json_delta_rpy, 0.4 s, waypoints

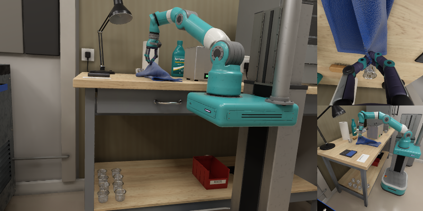R 245 -520 995, 6 -15 -99, 96 28 2, 0, tips 0 -6 123, 10 2 124, -10 4 124. Camera 546 859 976, -25 -95 -16, -97 25 5

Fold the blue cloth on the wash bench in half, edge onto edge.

{"arm": {"position": {"x": -37.7, "y": -31.0, "z": -36.2}, "rotation": {"roll": -2.1, "pitch": -2.0, "yaw": -11.6}, "thumb": {"thumb_x": 0.0, "thumb_y": 20.4, "thumb_z": -11.4}, "index": {"index_x": 0.0, "index_y": -16.2, "index_z": -8.9}, "middle": {"middle_x": 0.0, "middle_y": -14.3, "middle_z": -7.7}}}
